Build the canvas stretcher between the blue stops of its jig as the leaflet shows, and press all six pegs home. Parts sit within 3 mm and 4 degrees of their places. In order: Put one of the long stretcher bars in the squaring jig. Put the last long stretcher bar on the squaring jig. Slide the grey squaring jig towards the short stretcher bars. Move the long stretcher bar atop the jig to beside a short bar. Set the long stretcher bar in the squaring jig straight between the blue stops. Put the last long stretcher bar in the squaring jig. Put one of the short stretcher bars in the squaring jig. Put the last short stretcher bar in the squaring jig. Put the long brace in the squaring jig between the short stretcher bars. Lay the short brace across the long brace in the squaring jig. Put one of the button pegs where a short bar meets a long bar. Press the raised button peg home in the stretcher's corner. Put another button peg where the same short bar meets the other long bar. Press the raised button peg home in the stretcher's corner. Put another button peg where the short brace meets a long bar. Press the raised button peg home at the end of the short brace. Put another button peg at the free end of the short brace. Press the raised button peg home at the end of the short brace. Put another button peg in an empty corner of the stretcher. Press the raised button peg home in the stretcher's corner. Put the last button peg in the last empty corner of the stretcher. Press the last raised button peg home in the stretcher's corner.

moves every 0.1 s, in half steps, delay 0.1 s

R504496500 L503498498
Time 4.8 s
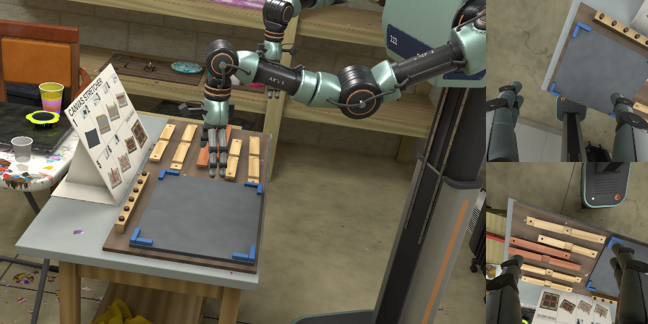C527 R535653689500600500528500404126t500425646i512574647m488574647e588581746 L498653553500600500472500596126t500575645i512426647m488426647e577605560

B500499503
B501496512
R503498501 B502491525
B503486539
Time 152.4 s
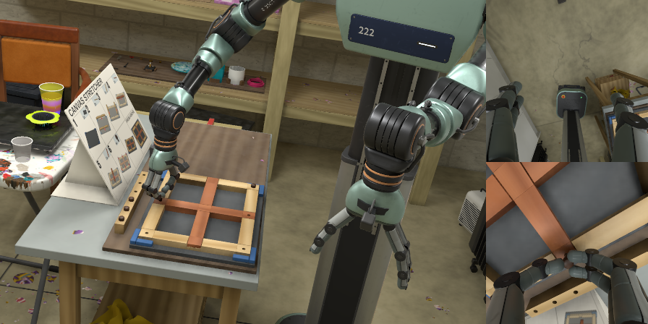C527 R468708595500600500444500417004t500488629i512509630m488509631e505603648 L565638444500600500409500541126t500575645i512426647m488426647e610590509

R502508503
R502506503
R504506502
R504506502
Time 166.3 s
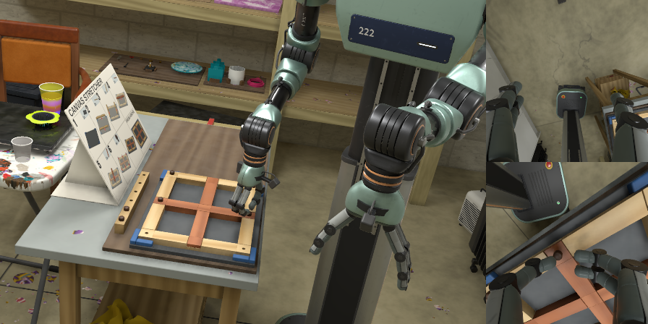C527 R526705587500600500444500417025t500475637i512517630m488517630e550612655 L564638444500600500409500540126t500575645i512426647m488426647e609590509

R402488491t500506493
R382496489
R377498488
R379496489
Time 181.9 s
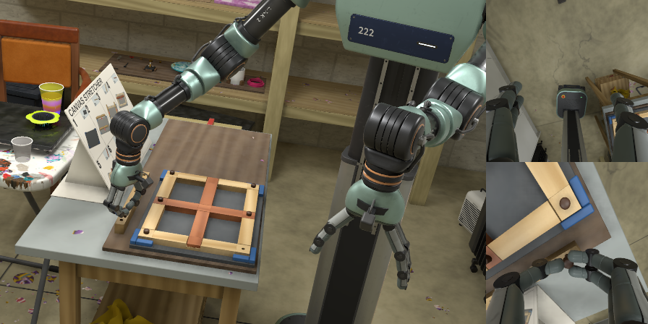C527 R452703565499600500444499417004t500488629i512509630m488509631e501613620 L564638444500600500409500541126t500575645i512426647m488426647e610590509

R614482475
R627496472
R630498470
R627498472
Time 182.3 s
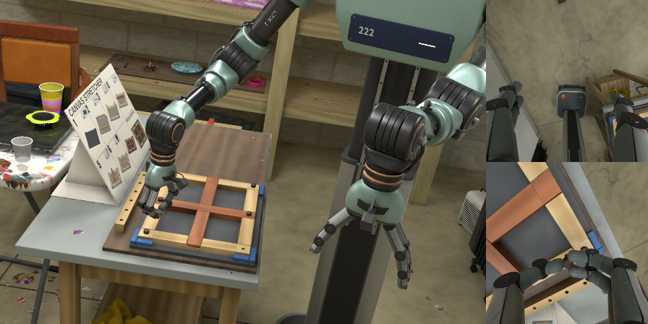C527 R477701560499600500444499417004t500488629i512509630m488509631e514618627 L565638444500600500409500541126t500575645i512426647m488426647e610590509

R627498472
R625498473
R629500473
R628500474
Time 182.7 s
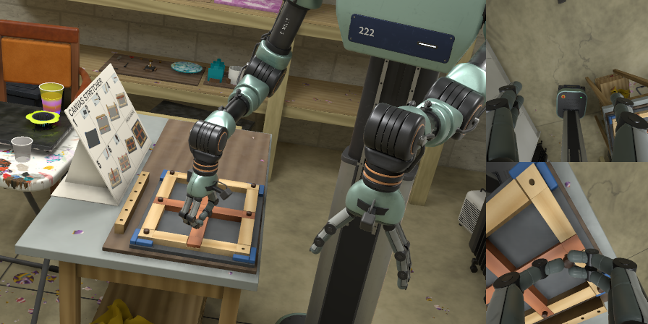C527 R502701554499600500444499417004t500488629i512509630m488509631e534625625 L564638444500600500409500541126t500575645i512426647m488426647e609590509

R624500476
R603506480
R579512483
R542516492
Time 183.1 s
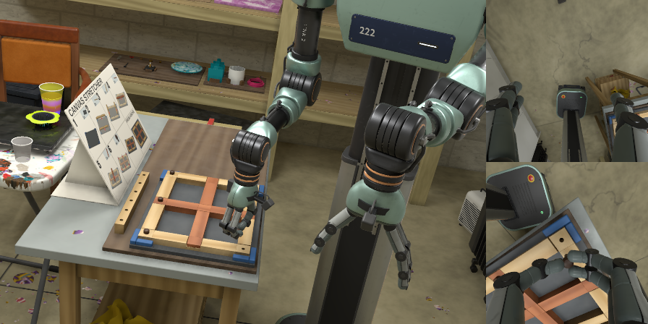C527 R524702549499600500444499417004t500488629i512509630m488509631e556626620 L565638444500600500409500541126t500575645i512426647m488426647e609590509

R516516499
R499512503
R497508502
hold
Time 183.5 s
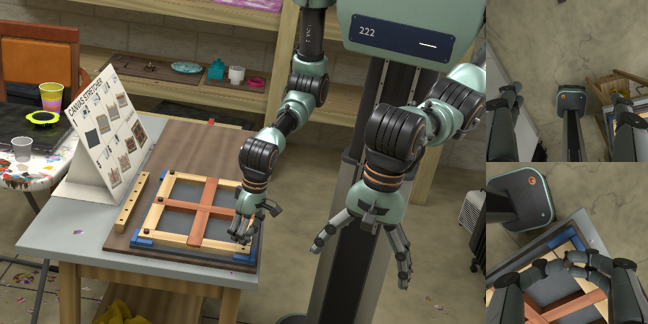C527 R525705549499600500444500417004t500488629i512509630m488509631e557626619 L565638444500600500409500541126t500575645i512426647m488426647e609590509

hold
hold
R501502502
R500506504
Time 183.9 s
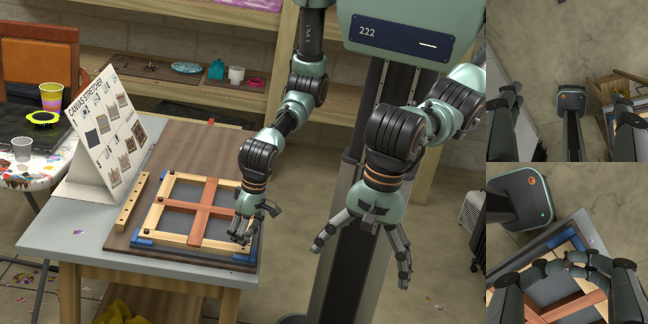C527 R526706549499600500444500417004t500488629i512509630m488509631e557626619 L565638444500600500409500541126t500575645i512426647m488426647e609590509

R499508506
R500510504
R499510503
R501510502
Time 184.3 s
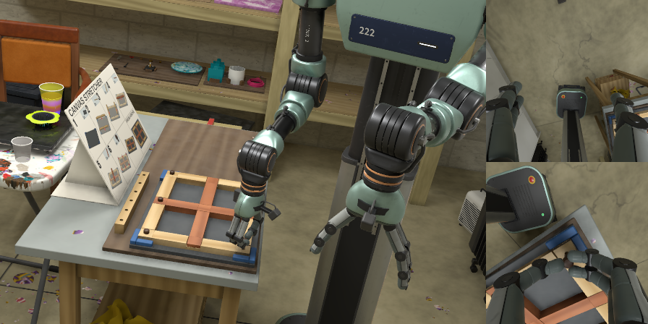C527 R525708549500600500444500417004t500488629i512509630m488509631e556626619 L565638444500600500409500541126t500575645i512426647m488426647e610590509

R501510502
R501510502
R501508502
R502508503
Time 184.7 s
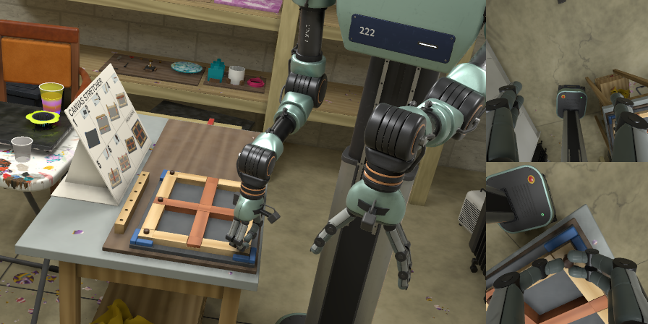C527 R525710549500600500444499417004t500488629i512509630m488509631e556626619 L565638444500600500409500541126t500575645i512426647m488426647e610590509

R501498502
hold
hold
hold
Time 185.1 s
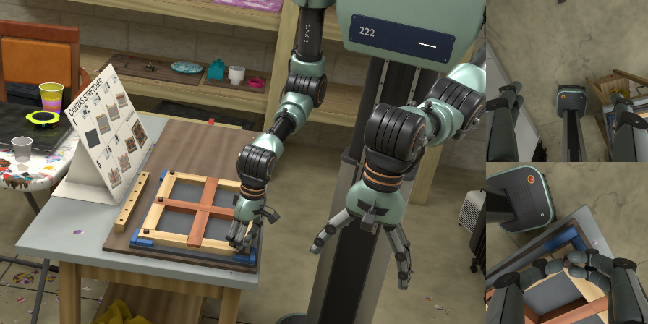C527 R525710549500600500444500417004t500488629i512509631m488509631e556626619 L565638444500600500409500541126t500575645i512426647m488426647e610590509

hold
hold
R501496502t500503499i500497498
R501494502t500501499i500499499m500499499
Rt500499500i500501500m500501500
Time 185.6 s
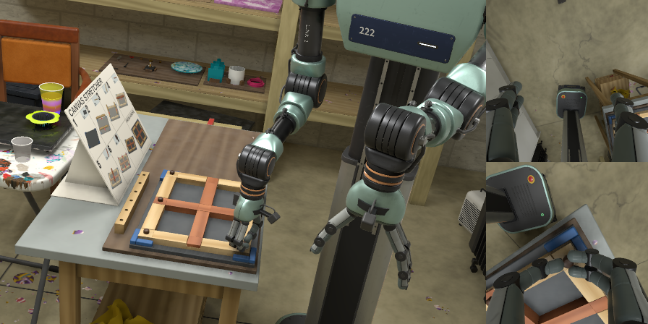C527 R525710550500600500444500417004t500487629i512509631m488509631e556626619 L565638444500600500409500541126t500575645i512426647m488426647e610590509

Rt500498500i500502500m500502500
R501496502t500496500i500504500m500504500
R501494502t500495500i500505500m500505500
R501482502i500507500m500507500
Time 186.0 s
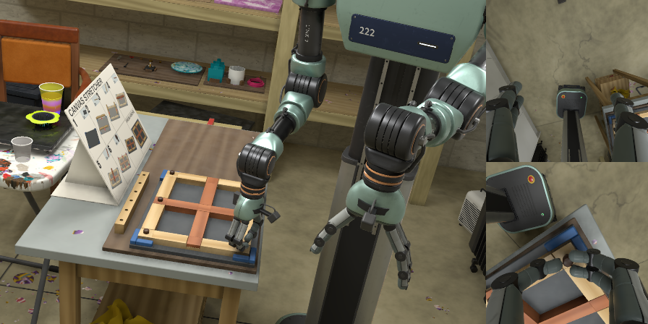C527 R525709550500600500444500417011t500484629i512512631m488512631e556626619 L565638444500600500409500541126t500575645i512426647m488426647e609590509

R501472502
R501476497
R497490492
R492498484
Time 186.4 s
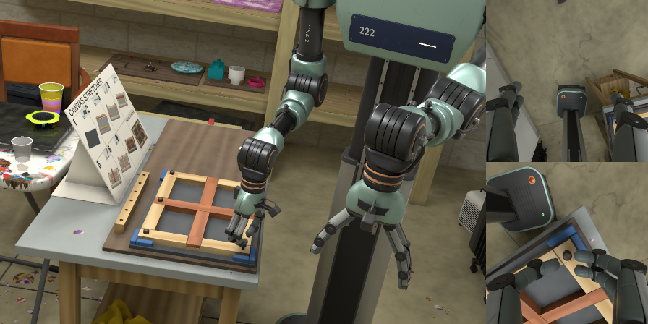C527 R525705549499600500444499417019t500481629i512517631m488517631e556626619 L565638444500600500409500541126t500575645i512426647m488426647e609590509

R488500481
R491508486
R498516497
R502518503
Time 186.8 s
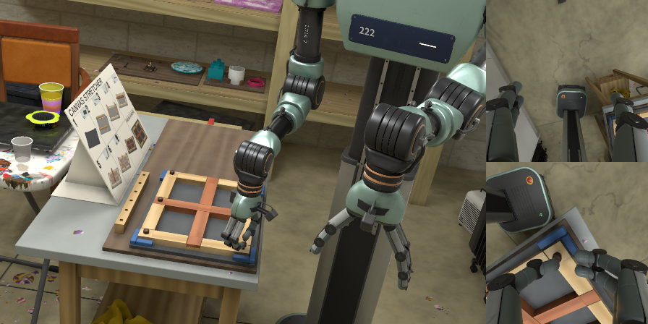C527 R523707546500600500444500417019t500481629i512518631m488518631e554627616 L565638444500600500409500541126t500575645i512426647m488426647e609590509

R503516505
R503516505t500500501
R504520507
R503526505
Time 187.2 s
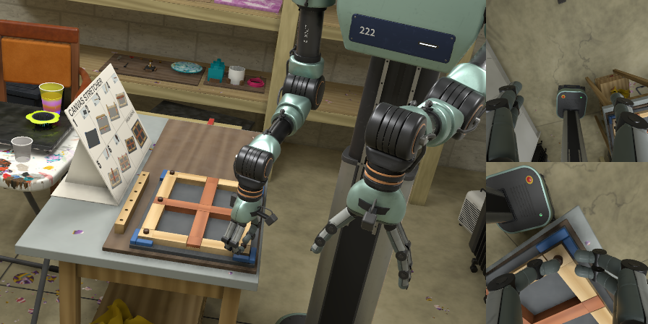C527 R524710547500600500444500417017t500483627i512518631m488518631e554627616 L565638444500600500409500541126t500575645i512426647m488426647e609590509

R503530505t500498504
R500524504
Rt500496507
Rt500495508
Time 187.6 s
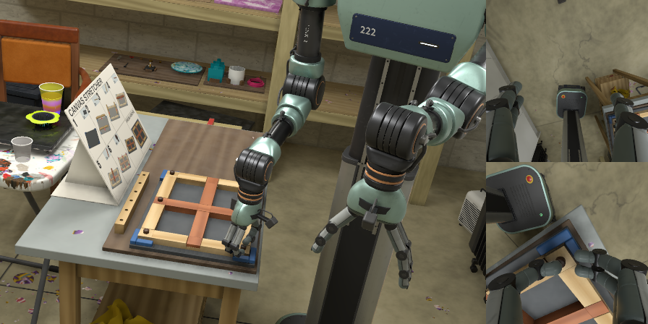C527 R524712547500600500444500417015t500485624i512518631m488518631e554627615 L565638444500600500409500541126t500575645i512426647m488426647e609590509

Rt500494509
R498514501t500493510
R499498503t500492511
R499482503t500491511
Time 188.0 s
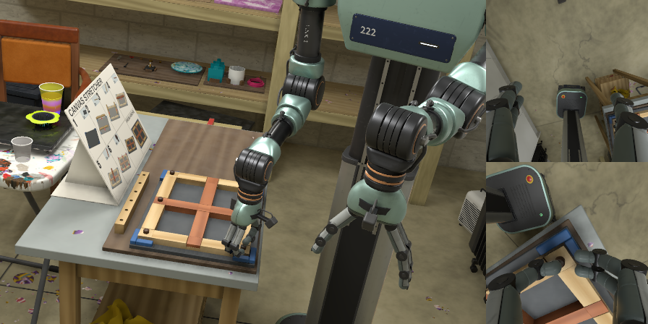C527 R524711547500600500444500417017t500483627i512518631m488518631e554627616 L565638444500600500409500541126t500575645i512426647m488426647e610590508

R502468506t500491510
R503454508t500489506i500504500m500504500
R505438511t500489499i500512500m500512500
R512432519t500488498i500520508m500520508
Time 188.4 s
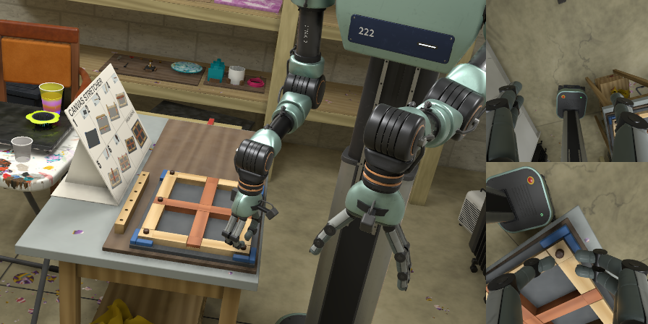C527 R524702548500600500444500417033t500471636i512521631m488522631e556626619 L565638444500600500409500540126t500575645i512426647m488426647e609590509

R518432529t500487506i500521515m500521514
R523434540t500480511i500522513m500522513
R528440551t500475509i500526508m500526508
R532446558t500471504i500529503m500529503
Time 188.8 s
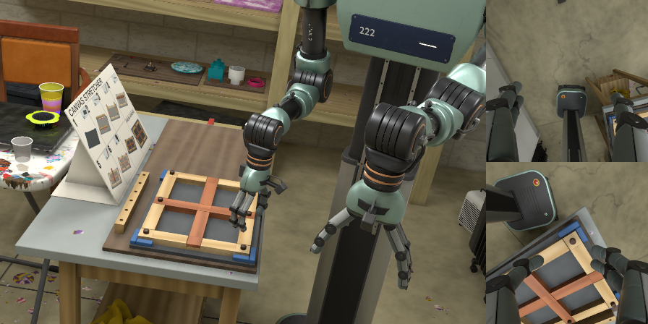C527 R528689555499600499444499417084t500449645i512550646m488550646e562624627 L565638444500600500409500541126t500575645i512426647m488426647e609590509

R533454564t500480502i500523501m500523501
R534462561t500486500
R528472548t500493499i500505499m500505499
R521480534
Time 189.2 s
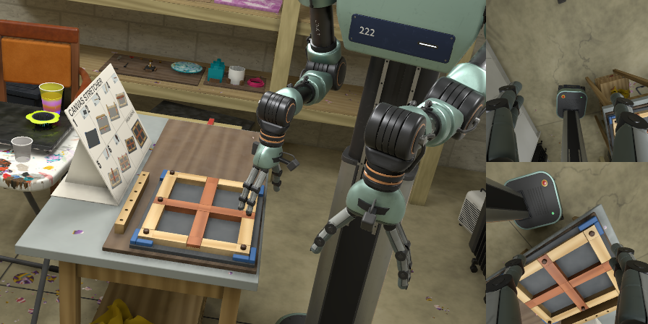C527 R535681567499600499444499417126t500426646i512573647m488573647e572617638 L565638444500600500409500541126t500575645i512426647m488426647e609590509

R511490517i500501500m500501500
hold
hold
R501498502
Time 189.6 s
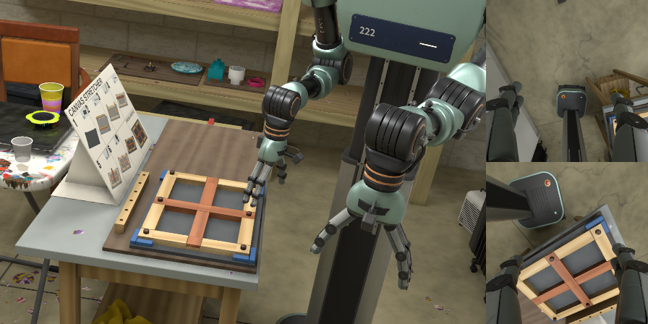C527 R536679569499600500444499417126t500424645i512574647m488575647e574616639 L565638444500600500409500541126t500575645i512426647m488426647e609590509

hold
hold
hold
hold
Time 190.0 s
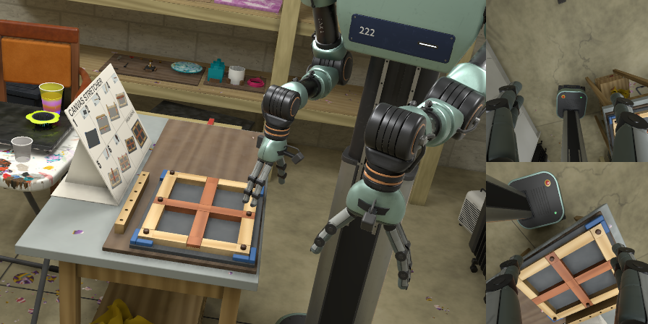C527 R536679569499600500444500417126t500424645i512574647m488574647e574616639 L565638444500600500409500541126t500575645i512426647m488426647e610590509

hold
hold
hold
hold
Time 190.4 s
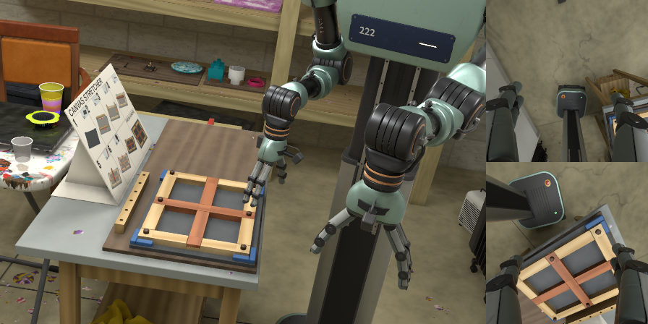C527 R536679569500600500444500417126t500424645i512574647m488574647e574616639 L565638444500600500409500541126t500575645i512426647m488426647e610590509

done
